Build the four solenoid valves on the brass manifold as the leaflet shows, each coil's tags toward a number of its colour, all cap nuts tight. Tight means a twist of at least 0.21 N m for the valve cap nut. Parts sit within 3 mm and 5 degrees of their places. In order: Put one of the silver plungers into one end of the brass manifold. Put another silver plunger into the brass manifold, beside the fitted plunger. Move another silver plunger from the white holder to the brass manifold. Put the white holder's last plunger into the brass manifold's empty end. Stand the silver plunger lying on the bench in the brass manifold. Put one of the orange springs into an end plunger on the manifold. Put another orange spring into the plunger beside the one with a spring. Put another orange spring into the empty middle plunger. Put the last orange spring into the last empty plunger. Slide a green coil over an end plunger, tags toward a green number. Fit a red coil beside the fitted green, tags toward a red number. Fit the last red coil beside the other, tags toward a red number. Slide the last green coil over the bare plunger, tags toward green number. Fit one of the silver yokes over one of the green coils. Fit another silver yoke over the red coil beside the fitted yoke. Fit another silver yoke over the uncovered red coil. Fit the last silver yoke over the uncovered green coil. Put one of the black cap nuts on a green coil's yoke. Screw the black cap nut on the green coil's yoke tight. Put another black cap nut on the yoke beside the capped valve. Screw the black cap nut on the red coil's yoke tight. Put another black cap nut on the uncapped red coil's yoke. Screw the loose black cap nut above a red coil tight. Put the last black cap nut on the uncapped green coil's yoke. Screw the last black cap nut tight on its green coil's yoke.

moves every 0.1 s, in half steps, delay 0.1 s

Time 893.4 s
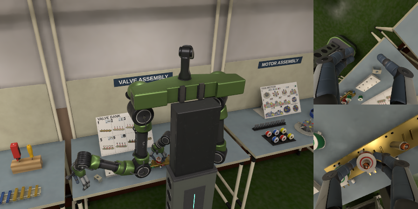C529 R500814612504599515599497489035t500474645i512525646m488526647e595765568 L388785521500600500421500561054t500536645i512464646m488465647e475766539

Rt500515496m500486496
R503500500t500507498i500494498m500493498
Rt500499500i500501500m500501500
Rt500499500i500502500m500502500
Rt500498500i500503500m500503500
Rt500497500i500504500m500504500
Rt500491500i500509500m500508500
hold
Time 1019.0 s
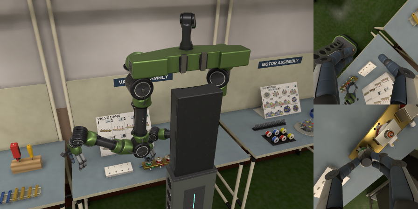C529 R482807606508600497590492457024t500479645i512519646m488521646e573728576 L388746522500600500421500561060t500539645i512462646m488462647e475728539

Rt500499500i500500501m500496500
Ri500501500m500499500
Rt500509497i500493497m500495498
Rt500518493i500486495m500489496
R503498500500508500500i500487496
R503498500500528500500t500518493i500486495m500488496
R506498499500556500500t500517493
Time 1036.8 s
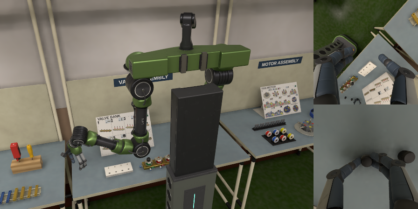C529 R540821707510598518585501447019t500482645i512518646m488519646e568714621 L388746522500600500421500561060t500539645i512462646m488462647e475728539

Rt500519491
Rt500518492i500484494m500483494
hold
hold
R501490498
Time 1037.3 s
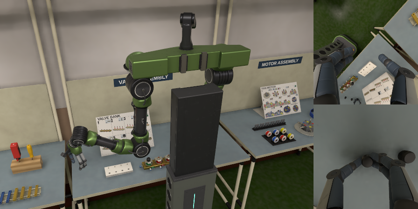C529 R540821707510598518585501447018t500484644i512518646m488520646e568714621 L388746522500600500421500561060t500539645i512462646m488462647e475728539

R501476498500498500500
R499446494500488500500
R497420483497476500500
R487406454496460502500
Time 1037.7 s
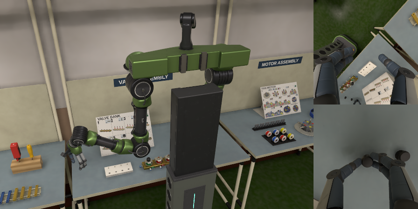C529 R540813706509598518588500453018t500484644i512518646m488519646e571719613 L388746522500600499421500561060t500539645i512462646m488462647e475728539

R476406424493446503500
R462428394492434501500
R454454379489428502500
R451478372489424502500
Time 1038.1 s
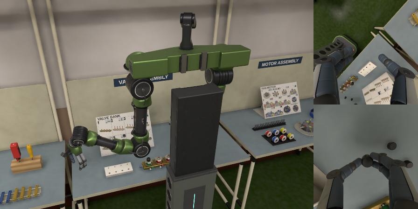C529 R533800690502599516599500487018t500484644i512518646m488519646e575725598 L388746522500600500421500561060t500539645i512462646m488462647e474728539

R453488373490422500500
R451496376488422499500
R450498378490422497500
R448500380490422497500t500517493i500483493
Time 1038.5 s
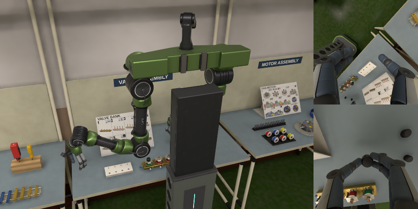C529 R525798668497599510594499534018t500484644i512518646m488519646e575727590 L388746522500600500421500561060t500539645i512462646m488462647e475728539

R448500377488422496500
R449500375489422495500
R451500369490422493500
R449500365492422494500
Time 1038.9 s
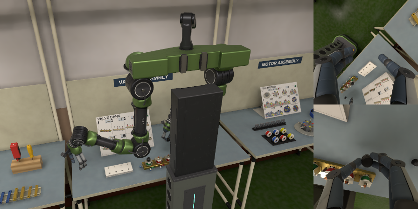C529 R517798649497600504573499569018t500484644i512518646m488519646e575727586 L388746522500600500421500561060t500539645i512462646m488462647e475728539

R448498362492424494500
R448498362493430493500
R452500367495438494500
R460504390496452495500
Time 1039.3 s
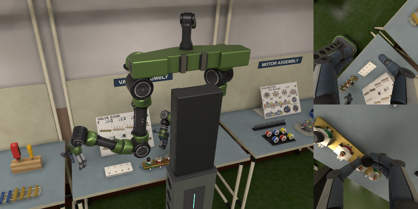C529 R507798625501600501536499593018t500484644i512518646m488519646e574727582 L388746522500600499421500561060t500539645i512462646m488462647e475728539

R470508417497464498500
R483510451
R492508477497490500500
R499506492
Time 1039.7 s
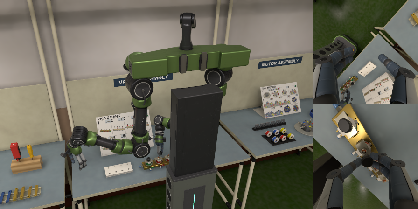C529 R502799612503600500516499599018t500484644i512518646m488519646e573728580 L388746522500600500421500561060t500539645i512462646m488462647e475728539

hold
hold
hold
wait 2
R504500498t500516494m500482493
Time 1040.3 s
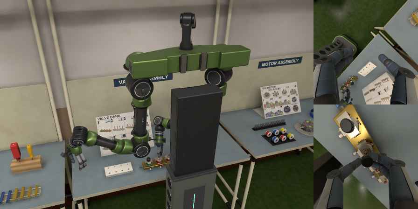C529 R502800611503600499515500599018t500484644i512518646m488519646e572727580 L388746522500600500421500561060t500539645i512462646m488462647e475728539

hold
hold
hold
R501502498
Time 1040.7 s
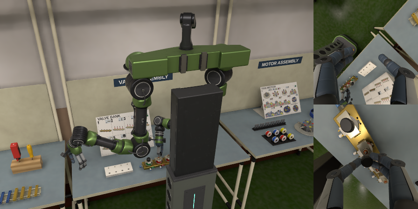C529 R502800611503600499515500599018t500483644i512517646m488519646e573727580 L388746522500600500421500561060t500539645i512462646m488462647e475728539

R498504499501500498500
R494508498
R494510498503500500500
R494510498503500500500
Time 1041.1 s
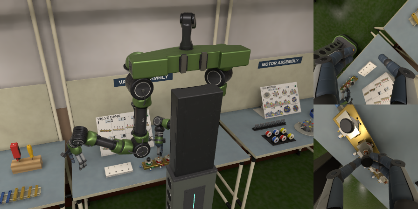C529 R501801611504600500515500599018t500483644i512517646m488519646e572727581 L388746522500600500421500561060t500539645i512462646m488462647e475728539

R494510498503500500500
R492510497503500500500
R492510497503500500500
R493510500
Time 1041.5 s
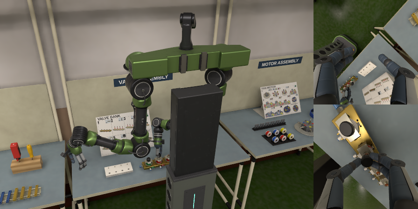C529 R500803611505600501515498599018t500483644i512517646m488519646e570727581 L388746522500600500421500561060t500539645i512462646m488462647e475728539

R496510502
R499510502
R502510501
R504506501
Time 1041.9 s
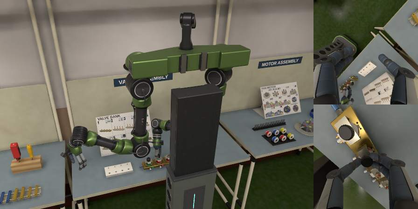C529 R499805611505600502515497599018t500483644i512517646m488519646e569727582 L388746522500600500421500561060t500539645i512462646m488462647e475728539

R506504499
R510504497
R511504495500500503500
R511502495503500507500
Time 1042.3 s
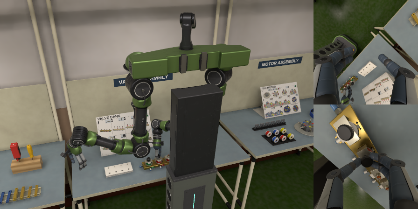C529 R499806611505600502515497599018t500483644i512517646m488518646e569727582 L388746522500600500421500561060t500539645i512462646m488462647e475728539

R508500496502500511500
R508500496503500517500
R510500497504500522500
R510500497504500525500
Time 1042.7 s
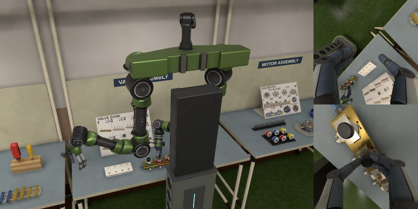C529 R500806611498600503515497599018t500483644i512517645m488518646e573728580 L388746522500600500421500561060t500539645i512462646m488462647e475728539

R508500499504500525500
R506502499503500520500
R503504500502500514500
hold
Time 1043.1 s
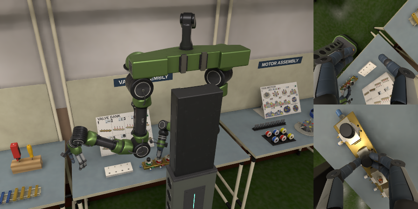C529 R500807611483598506516497599018t500483645i512517646m488518646e580728575 L388746522500600500421500561060t500539645i512462646m488462647e475728539

hold
hold
R501502498500518500500
R501502498500540500500
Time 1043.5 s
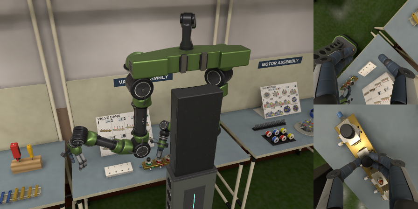C529 R500807611481598506516497599018t500483645i512517646m488518646e580728575 L388746522500600500421500561060t500539645i512462646m488462647e475728539

R501502498502570501500
R500502497502594501500
R500500497500610503500
R501500498499616502500
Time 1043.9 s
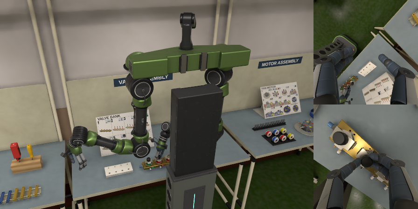C529 R500807611486598514557496582017t500483645i512517646m488518646e587728570 L388746522500600500421500561060t500539645i512462646m488462647e475728539

R501502498499612502500
R501502498500606503500
R501502498502600501500
R503502500502596501500
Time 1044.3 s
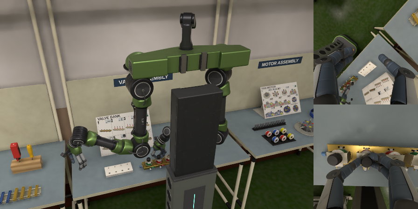C529 R500807611496598519593496536017t500482645i512516646m488518646e592728568 L388746522500600500421500561060t500539645i512462646m488462647e475728539

R501500498500586503500
R501498498500558503500
R501496498
hold
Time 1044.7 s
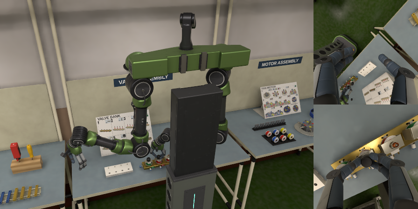C529 R500807612505598519599497486017t500482645i512516646m488518646e592728570 L388746522500600500421500561060t500539645i512462646m488462647e475728539

hold
hold
hold
hold
R504496498495476497500t500513495i500490496m500489496
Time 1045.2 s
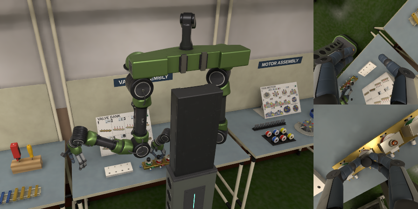C529 R500807612506598518598497482018t500482645i512516646m488518646e592728570 L388746522500600500421500561060t500539645i512462646m488462647e475728539

R504494498490450493500t500504499i500497499m500497499
R504494498487424491500t500499500i500501500m500501500
R502494497488406489500t500498500i500502500m500503500
R502494497489390487500t500498500i500504500m500504500
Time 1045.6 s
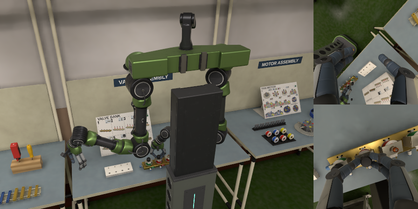C529 R500806612505599515599492514021t500479645i512518646m488519646e591728570 L388746522500600500421500561060t500539645i512462646m488462647e475728539

R502496497490376486500t500497500i500505500m500505500
R501498498493366485500t500495499i500506500
R503500500496362482500t500496500m500503501
R503500500500360483500
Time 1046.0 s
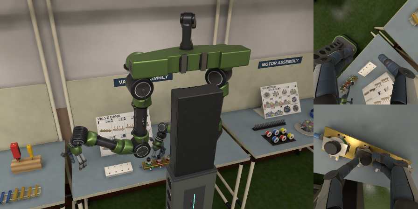C529 R500806611504599514561487578031t500475645i512523646m488523646e583728573 L388746522500600500421500561060t500539645i512462646m488462647e475728539

R504498498501360488500m500502501
R506498499502358494500m500501500
R506498499500358497500
R507498500500358497500
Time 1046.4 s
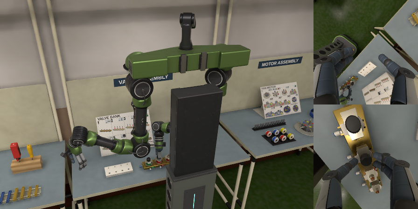C529 R501806611496599516479484596034t500473645i512525646m488525647e574728578 L388746522500600500421500561060t500539645i512462646m488462647e475728539

R504498501500360497500
R506498502501360498500
R503498502501358498500
R503498502501358498500
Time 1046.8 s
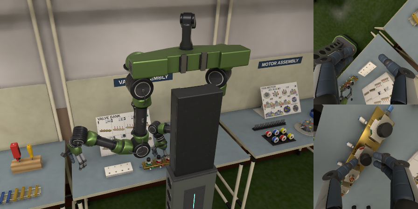C529 R501806611485599508413483547034t500473645i512525646m488525646e570727579 L388746522500600500421500561060t500539645i512462646m488462647e475728539

R502498501501358498500
R503500500501360498500
R503500500501358498500
R503500500501358498500
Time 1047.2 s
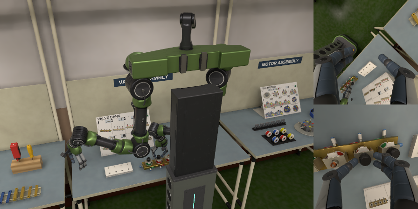C529 R501806612485599494408484464034t500473645i512525646m488525646e571727578 L388746522500600500421500561060t500539645i512462646m488462647e475728539

R502498501503358500500
R500498500502360501500
R500498500502360501500
R500500500502358501500
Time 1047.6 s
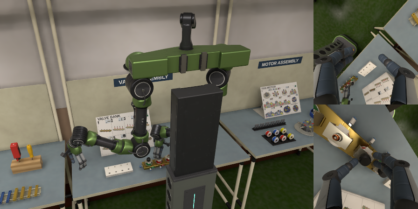C529 R500806612495599485469484406034t500473645i512525646m488525646e576728576 L388746522500600500421500561060t500539645i512462646m488462647e475728539

R500500500502358501500
R500500497502362501500
R498502499500368503500
R500504500500384503500
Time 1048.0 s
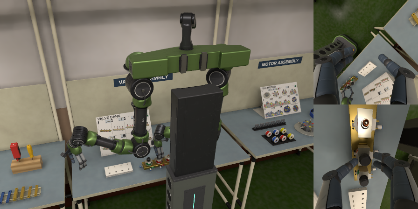C529 R500806611509599486551484416034t500473645i512525646m488525646e582728574 L388746522500600500421500561060t500539645i512462646m488462647e475728539

R499504502500422503500
hold
hold
hold
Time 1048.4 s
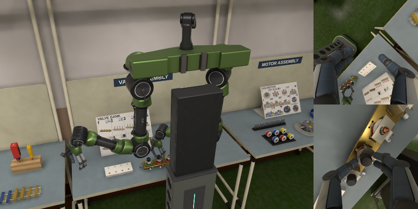C529 R500807612513599491582484445034t500473645i512525646m488525646e584728573 L388746522500600500421500561060t500539645i512462646m488462647e475728539

hold
Rt500505500i500496500m500495500
hold
Rt500505500m500495500
Rt500505500i500496500m500495500
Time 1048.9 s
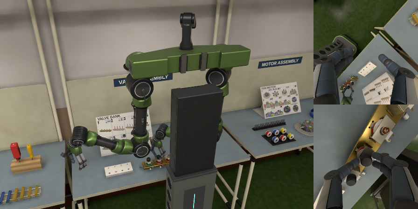C529 R500807612513599491582485446027t500477645i512522646m488522646e584728573 L388746522500600500421500561060t500539645i512462646m488462647e475728539

Rt500505500m500495500
Rt500499500i500496500m500495500
Rt500499500i500496501m500499500
Rt500505499i500499500m500498499
Rt500511497i500496499m500495498
R503500500t500514495i500494497m500492497
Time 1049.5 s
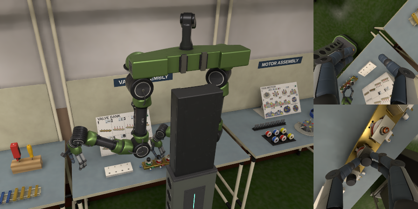C529 R500807612513599491582485445021t500480646i512519647m488518647e584728573 L388746522500600500421500561060t500539645i512462646m488462647e475728539

R504500498500504500500t500512495i500493497
R506498499500522500500t500513496i500492497m500490497
R506498499500548500500t500513496i500491497
R507498497500584500500t500513495
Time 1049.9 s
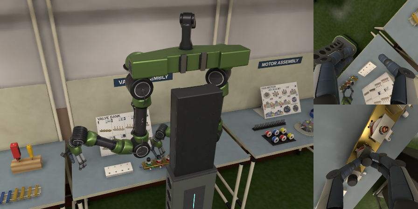C529 R500807612512599490578484439019t500481645i512518646m488517646e584728573 L388746522500600500421500561060t500539645i512462646m488462647e475728539

R508498499500612500500
R508498499500628500500
R508498499500634500500
R508498499501636498500
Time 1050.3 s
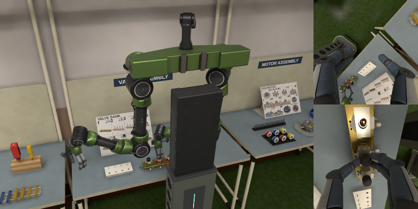C529 R500807612503599484525484404019t500480645i512517646m488516646e582728574 L388746522500600499421500561060t500539645i512462646m488462647e475728539

R510496497501638498500
R508496496501638498500
R508498496500636497500
R506496495498636499500
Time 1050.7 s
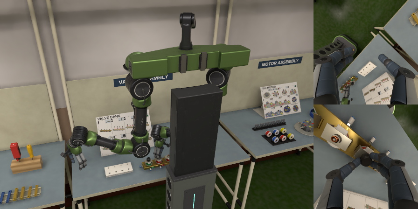C529 R501807612489599488437484424019t500481645i512517646m488516646e575728576 L388746522500600500421500561060t500539645i512462646m488462647e475728539

R506496495498636499500
R505496493498636499500
R503496492498636499500
R503496492498636499500
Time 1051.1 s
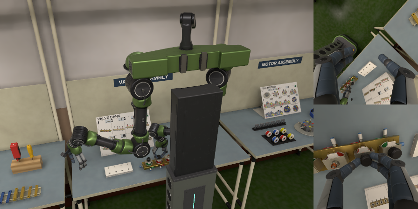C529 R501807612483599499403483485019t500481645i512518646m488516647e571727578 L388746522500600500421500561060t500539645i512462646m488462647e475728539

R502496494497636500500
R499496494497636500500
R499496494497634500500
R498496496497634500500
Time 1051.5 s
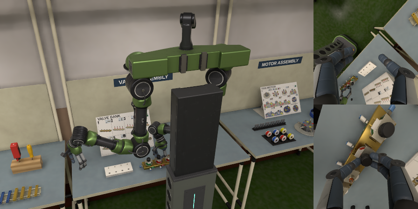C529 R501807611488599511424484562019t500481645i512518646m488516647e570727579 L388746522500600500421500561060t500539645i512462646m488462647e475728539

R498496496499634502500
R500496497499636502500
R498498499499636502500
R498498499499636502500
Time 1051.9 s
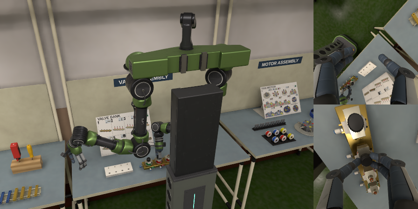C529 R501807611499599516494484599019t500481645i512518646m488516647e573728579 L388746522500600500421500561060t500539645i512462646m488462647e475728539

R500498500499634502500
R502496501500634503500
R502496501500634503500
R502496504502636501500
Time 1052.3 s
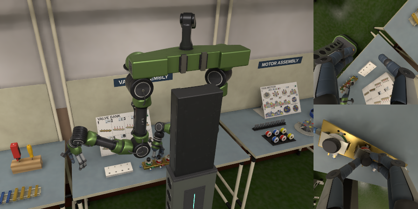C529 R500807611511599511569484571019t500481645i512518646m488516647e578728576 L388746522500600500421500561060t500539645i512462646m488462647e475728538

R503496502502634501500
R503496502502630501500
R505496503500622503500
R503496502500586503500
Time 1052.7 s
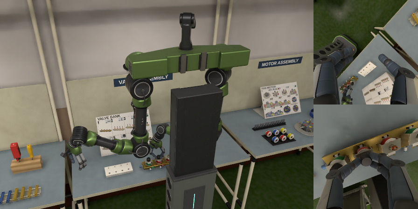C529 R500807611516599499599484498019t500481645i512518646m488516647e583728573 L388746522500600500421500561060t500539645i512462646m488462647e475728539

R504496501502544501500
hold
hold
hold
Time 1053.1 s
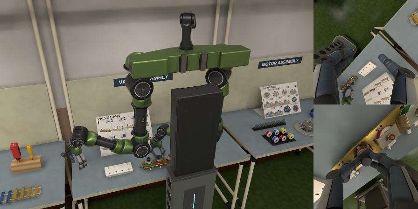C529 R500807612514599495594485470019t500481645i512518646m488516647e584728572 L388746522500600500421500561060t500539645i512462646m488462647e475728539

R504496498501474498500t500511497i500493498m500493497
R505496496501446498500t500504499i500497499m500497499
R505494496501414498500t500499500i500501500m500501500
R505492496500390500500t500498500i500502500m500502500
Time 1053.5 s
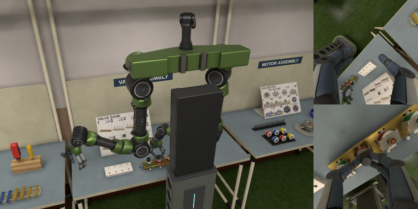C529 R500807611515599498598484489020t500480646i512518646m488516647e584728573 L388746522500600500421500561060t500539645i512462646m488462647e475728539

R503494495500370500500t500498499i500504500m500504500
R503496495499360502500t500498499i500505500m500505500
R502498497499356502500t500495500i500505500m500508500
R504498498499356502500t500495500i500504500m500506500
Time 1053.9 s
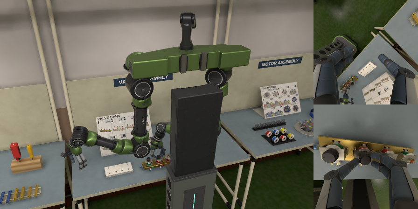C529 R501806611511599512570484570029t500476645i512523646m488522647e580728575 L388746522500600500421500561060t500539645i512462646m488462647e475728539

R504500498498356499500t500498500
R506500499498356499500
R504500498500356497500
R506498499500356497500
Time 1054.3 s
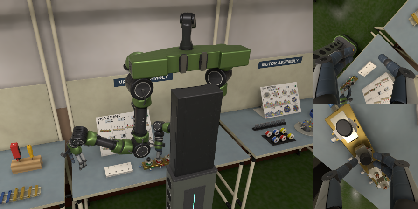C529 R501806611499599516501484599035t500473645i512525646m488525647e575728577 L388746522500600500421500561060t500539645i512462646m488462647e475728539

R506498499501356498500
R504498501501356498500
R504500501500356497500
R504500501500356497500
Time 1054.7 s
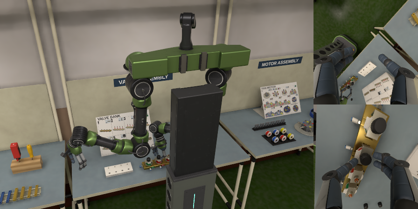C529 R501806611487599511424483563035t500473645i512525646m488526647e571727579 L388746522500600500421500561060t500539645i512462646m488462647e475728539

R504498501500354497500
R503498502501354498500
R502498501501356498500
R502500501501356498500
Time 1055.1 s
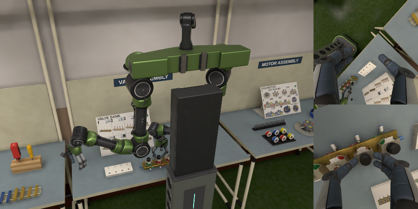C529 R501806612484599497403484480035t500473645i512525646m488526647e570727578 L388746522500600500421500561060t500539645i512462646m488462647e475728539

R503498500503356500500
R502498501502354501500
R502498501502356501500
R500500500502356501500
